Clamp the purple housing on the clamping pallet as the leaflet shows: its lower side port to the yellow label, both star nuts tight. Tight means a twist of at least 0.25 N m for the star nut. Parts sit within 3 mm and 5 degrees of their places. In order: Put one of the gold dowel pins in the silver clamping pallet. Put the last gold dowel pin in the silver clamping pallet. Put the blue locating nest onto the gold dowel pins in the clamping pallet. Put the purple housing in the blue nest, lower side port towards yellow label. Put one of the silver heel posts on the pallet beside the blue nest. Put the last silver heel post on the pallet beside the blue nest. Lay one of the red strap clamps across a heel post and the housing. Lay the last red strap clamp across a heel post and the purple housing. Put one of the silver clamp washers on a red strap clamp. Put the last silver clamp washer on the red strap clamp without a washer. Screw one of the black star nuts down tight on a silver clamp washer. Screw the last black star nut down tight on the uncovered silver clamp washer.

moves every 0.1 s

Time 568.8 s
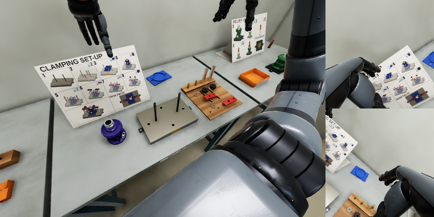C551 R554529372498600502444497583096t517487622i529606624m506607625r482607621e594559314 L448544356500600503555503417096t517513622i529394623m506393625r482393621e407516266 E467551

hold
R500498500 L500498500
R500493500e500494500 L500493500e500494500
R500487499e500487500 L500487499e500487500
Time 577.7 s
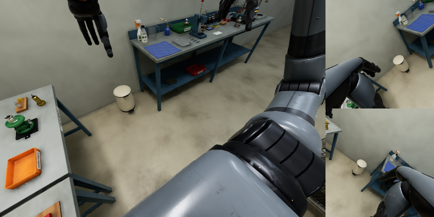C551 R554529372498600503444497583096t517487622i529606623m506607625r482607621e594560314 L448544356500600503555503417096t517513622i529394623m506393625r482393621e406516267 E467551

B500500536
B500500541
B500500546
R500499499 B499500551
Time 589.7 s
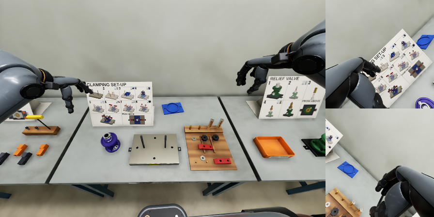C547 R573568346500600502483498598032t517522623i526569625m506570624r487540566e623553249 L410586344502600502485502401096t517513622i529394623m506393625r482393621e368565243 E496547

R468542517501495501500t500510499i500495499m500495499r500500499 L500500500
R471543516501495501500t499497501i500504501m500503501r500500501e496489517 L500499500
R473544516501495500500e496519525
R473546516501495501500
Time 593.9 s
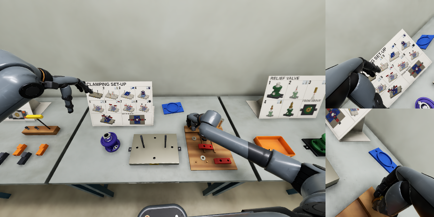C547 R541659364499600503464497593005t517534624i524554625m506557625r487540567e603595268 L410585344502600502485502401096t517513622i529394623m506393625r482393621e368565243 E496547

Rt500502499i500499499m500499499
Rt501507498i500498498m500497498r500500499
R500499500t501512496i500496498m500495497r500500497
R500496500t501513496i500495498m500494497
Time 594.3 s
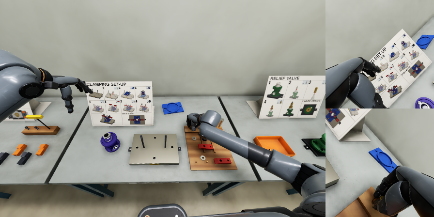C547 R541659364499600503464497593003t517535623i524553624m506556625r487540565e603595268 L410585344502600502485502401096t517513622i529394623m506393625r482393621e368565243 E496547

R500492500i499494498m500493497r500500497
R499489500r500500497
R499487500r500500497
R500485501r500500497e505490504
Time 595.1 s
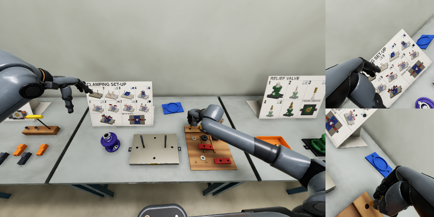C547 R541649364499600503464497593001t517536623i524552624m506556625r487541558e606590269 L410585344502600502485502401096t517513622i529394623m506393625r482393621e368565243 E496547

R500498500r500501499
hold
R500500500
R497499499
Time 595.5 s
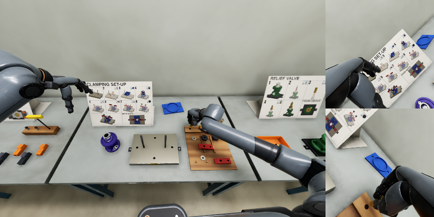C547 R541648364499600503464497593001t517536623i524552624m506556625r487542557e606590269 L410585344502600502485502401096t517513622i529394623m506393625r482393621e368565243 E496547

R489495496500501500500
R477492493501503501500
R465490489502505501500
R457489485503507501500
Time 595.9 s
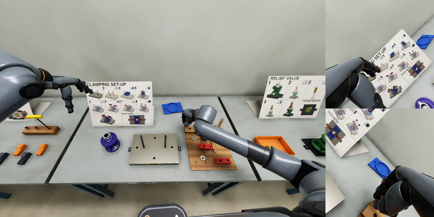C547 R529645360498600505470494595001t517536623i524551624m506556625r487542557e602594270 L410585344502600502485502401096t517513622i529394623m506393625r482393621e368565243 E496547

R452488483504510501500
R449490482505513501500
R448492482507516501500e460529506
R447495482507517501500e455526507
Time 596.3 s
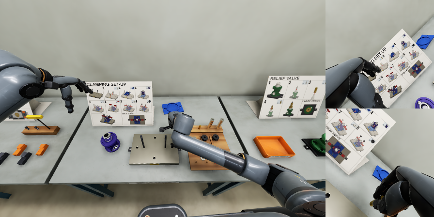C547 R507640353498599514491486599001t517536623i524551624m506556625r487542557e588606272 L410585344502600502485502401096t517513622i529394623m506393625r482393621e368565243 E496547

R446498483507515501500e450523507
R449504484506512500500e451518506
R458516486504509500500e459513503
R469523490503506500500 L501500500
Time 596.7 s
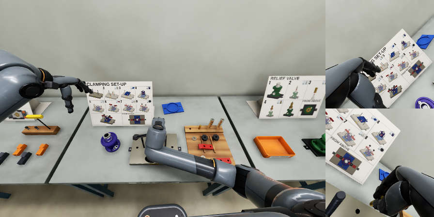C547 R487644347501598522508478597001t517536623i524551624m506556625r487542557e567615275 L410585344502600502485502401096t517513622i529394623m506393625r482393621e369565243 E496547

R485522494502503500500
R496516497
R500508499
R500502500
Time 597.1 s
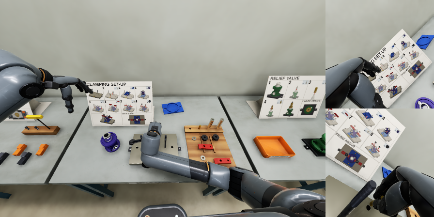C547 R484650346501597523510477597001t517536623i524551624m506556625r487542557e563616274 L410585344502600502485502401096t517513622i529394623m506393625r482393621e368565243 E496547

hold
hold
R500502499501501499500
R500505498502501499500 L500499500
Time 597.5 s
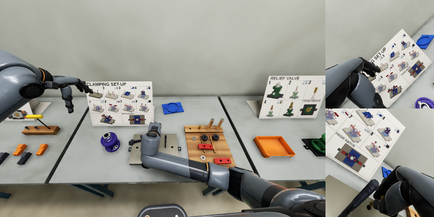C547 R484651345502597524510476596001t517536623i524551624m506556625r487542557e563616273 L410585344502600502485502401096t517513622i529394623m506393625r482393621e368565243 E496547

R500505498
R500505499
R500504500
R500503500
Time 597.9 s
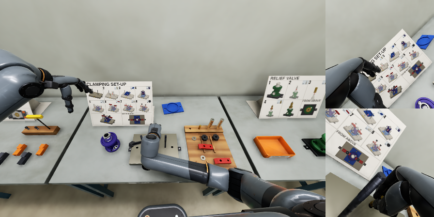C547 R484653345502597525510475596001t517536623i524551624m506556625r487542557e562617273 L410585344502600502485502401096t517513622i529394623m506393625r482393621e368565243 E496547

R499502499
R499502498
R500501498
R501501498
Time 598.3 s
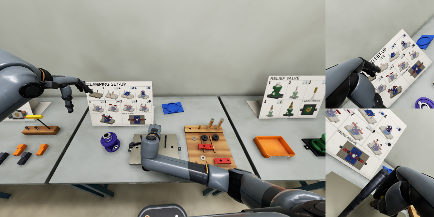C547 R484654344502597525510475596001t517536623i524551624m506556625r487542557e562617272 L410585344502600502485502401096t517513622i529394623m506393625r482393621e368565243 E496547

R501500498499500500500
R500500499497500500500
R500501502495500500500
R501502504492500501500
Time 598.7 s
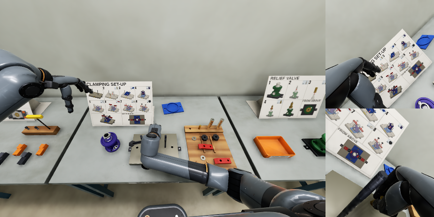C547 R484654345502598519510480598001t517536623i524551624m506556625r487542557e562617273 L410585344502600502485502401096t517513622i529394623m506393625r482393621e368565243 E496547

R501503505491500501500
R501503505491500501500
R501503504492500501500e498497507
R501502503494500501500
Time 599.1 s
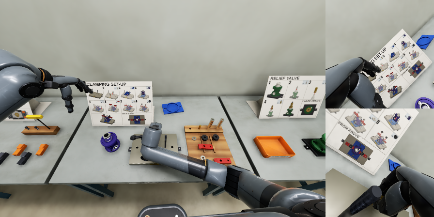C547 R485656346500600507510493599001t517536623i524551624m506556625r487542557e560616275 L410585344502600502485502401096t517513622i529394623m506393625r482393621e368565243 E496547

R501501502
hold
hold
R500502500499500500500
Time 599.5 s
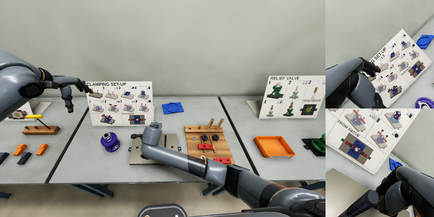C547 R485656347500600505510495599001t517536623i524551624m506556625r487542557e560616275 L410585344502600502485502401096t517513622i529394623m506393625r482393621e368565243 E496547

R500505501
R501505501
R501503500
R501502500 L501500500
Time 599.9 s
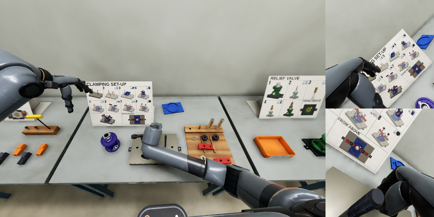C547 R485658347500600504510496599001t517536623i524551624m506556625r487542557e560616275 L410585344502600502485502401096t517513622i529394623m506393625r482393621e368565243 E496547

hold
hold
Rt500509497i500498499m500494497r500501499
Rt500503499i500499500m500498499r500500499
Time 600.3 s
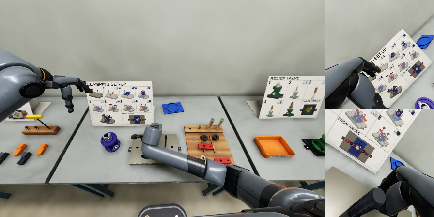C547 R485658347500600504510496599001t517536623i524551624m506556625r486543557e560616275 L410585344502600502485502401096t517513622i529394623m506393625r482393621e368565244 E496547

Rt500499500i500501500m500501500r500499500
Rt500499500i500501500m500501500r500499501
Rt500498500i500502500m500502500
Rt500498500i500503500m500502500
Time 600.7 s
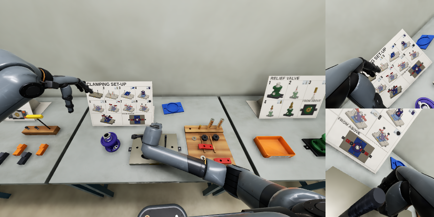C547 R485658347500600504510496599006t517533623i524553624m506558625r487542557e560616275 L410585344502600502485502401096t517513622i529394623m506393625r482393621e368565244 E496547

Rt500494500i501508500m500506500r500500501
Rt500488500i502518500m500511500r500499505
Ri502518500m500511500r500499505
R499500499t500494500i501510500r500499506 L499500499
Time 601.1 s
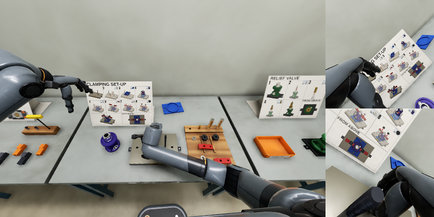C547 R485658347500600504510496599031t517523623i526571624m506569625r487541562e560616275 L410585344502600502485502401096t517513622i529394623m506393625r482393621e368565244 E496547

Rt500499500r500500505
Ri500499501
Rr500500502
hold
hold
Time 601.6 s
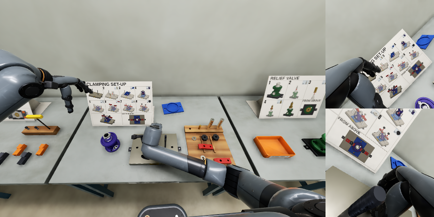C547 R485659347500600504510496599031t517523623i526571625m506571625r487540566e560616275 L410585344502600502485502401096t517513622i529394623m506393625r482393621e368565243 E496547

R500490500
R501479501
R508469503500498500500
R518464505500497500500
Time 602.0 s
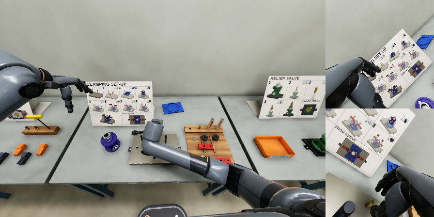C547 R487648348499600505509495600031t517523623i526571625m506571625r487540566e562615276 L410585344502600502485502401096t517513622i529394623m506393625r482393621e369565243 E496547

R532469508500496499500e527492503
R543477510499494499500
R549485512499491500500 L502500501
R551491513500489500500
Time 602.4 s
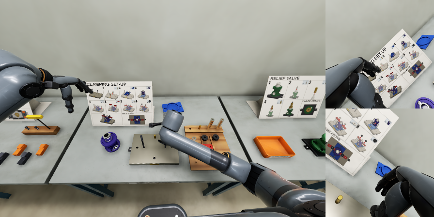C547 R506639352500600504497496600031t517523623i526571625m506571625r487540566e576612275 L410585344502600502485502401096t517513622i529394623m506393625r482393621e368565243 E496547

R552495513500488500500
R553497513499487500500e544478487
R553499513499487500500e542475487 L499500499
R552501512500488500500e537475486
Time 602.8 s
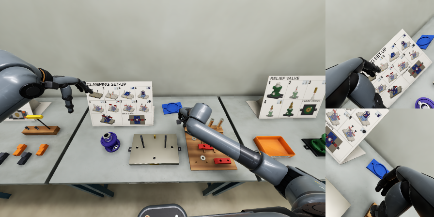C547 R529638358499600503478497597031t517523623i526571625m506571625r487540566e595603269 L410585344502600502485502401096t517513622i529394623m506393625r482393621e368565243 E496547

R552505512500490500500
R551508513500491500500 L500499500
R547512512500493500500
R540515509500496500500
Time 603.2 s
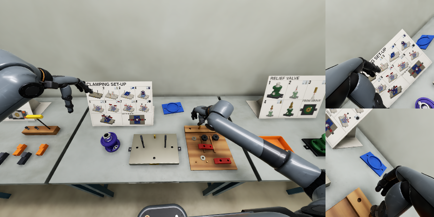C547 R550642363499600503465497594031t517523623i526571625m506571625r487540566e606593263 L410585344502600502485502401096t517513622i529394623m506393625r482393621e368565243 E496547

R528516506500498500500
R515514503500499500500
R505508501
R501503500
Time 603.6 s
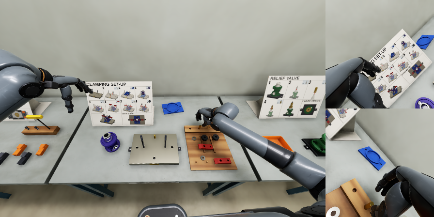C547 R556647364498600503464497593031t517523623i526571625m506571625r487540566e608591261 L410585344502600502485502401096t517513622i529394623m506393625r482393621e368565243 E496547

hold
hold
R500508499
R500516498
R500520498
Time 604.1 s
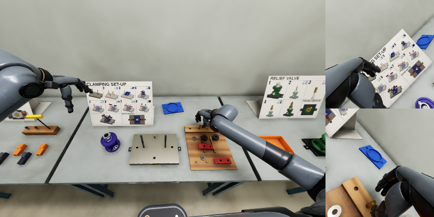C547 R556651364499600503464497593031t517523623i526571625m506571625r487540566e607593261 L410585344502600502485502401096t517513622i529394623m506393625r482393621e368565243 E496547

R500521499 L501500500
R501518499
R500513499 L500500500
hold
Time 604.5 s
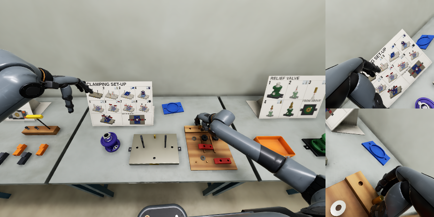C547 R556659363499600503464497593031t517523623i526571625m506571625r487540566e605596260 L410585344502600502485502401096t517513622i529394623m506393625r482393621e368565243 E496547

R499502500
hold
hold
R500498501
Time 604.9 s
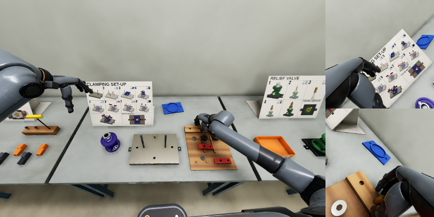C547 R556659364499600503464497593031t517523623i526571625m506571625r487540566e605596260 L410585344502600502485502401096t517513622i529394623m506393625r482393621e368565243 E496547

R500498502
hold
hold
hold
Rt500505500i499494500m500495500
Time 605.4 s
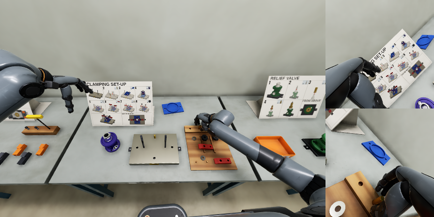C547 R556659364499600503464497593031t517523623i526570625m506571625r487540566e605596261 L410585344502600502485502401096t517513622i529394623m506393625r482393621e368565243 E496547

hold
Ri499493499m500494499
Rt500504500i499493499m500494499
Rm500495500
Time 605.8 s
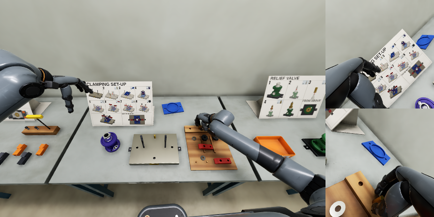C547 R556659364499600503464497593017t517529623i525561624m506563624r487540566e605596261 L410585344502600502485502401096t517513622i529394623m506393625r482393621e368565243 E496547

Rt500503500i500496500m500496500
Rt500504500i500496500m500496500
R500499500t500504500i500496500m500495500
Rt500504500i500496500
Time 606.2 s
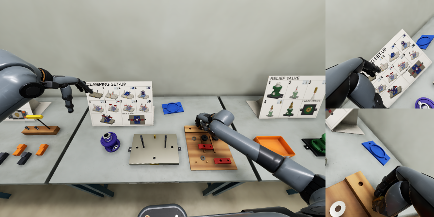C547 R556659364499600503464497593008t517533623i524556624m506558624r487540566e605596261 L410585344502600502485502401096t517513622i529394623m506393625r482393621e368565243 E496547

Rt500504500i500496500m500495500
Rt500502500i500496500m500499500
Rt500503499i500500499m500499499
Rt500508498i500498499m500497498r500500498
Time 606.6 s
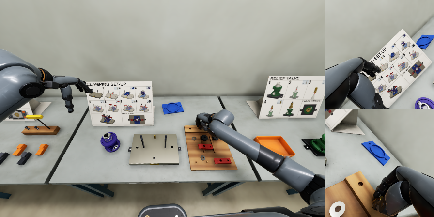C547 R556659364499600503464497593004t517534624i524554624m506557625r487540566e605596261 L410585344502600502485502401096t517513622i529394623m506393625r482393621e368565243 E496547

Rt501511496i500497498m500494497r500500497
Rt500507498i500497499m500495498
Rt500507498i500497499m500494498r500500497
R499498500r500500497
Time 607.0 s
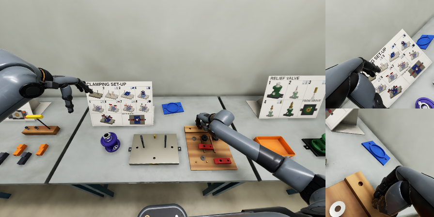C547 R556659364499600503464497593002t517536623i524553624m506557625r487540563e605596261 L410585344502600502485502401096t517513622i529394623m506393625r482393621e368565243 E496547

R499495500
R499491500r500500497
R500488499
R500486499
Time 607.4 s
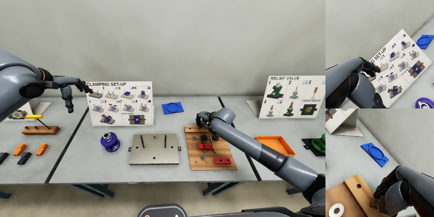C547 R556654364499600503464497593002t517536623i524552624m506557625r487540559e606595261 L410585344502600502485502401096t517513622i529394623m506393625r482393621e368565243 E496547

R500485499m500494497r500501498
R500485500
R500487500
R500491500r500501499
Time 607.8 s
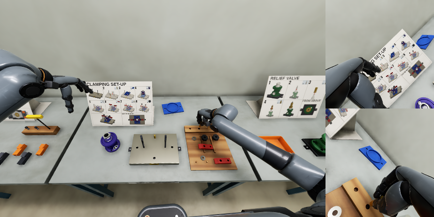C547 R556648364499600503464497593002t517536623i524552624m506556625r487541558e608593261 L410585344502600502485502401096t517513622i529394623m506393625r482393621e368565243 E496547

R500496500
hold
hold
hold
R493495496
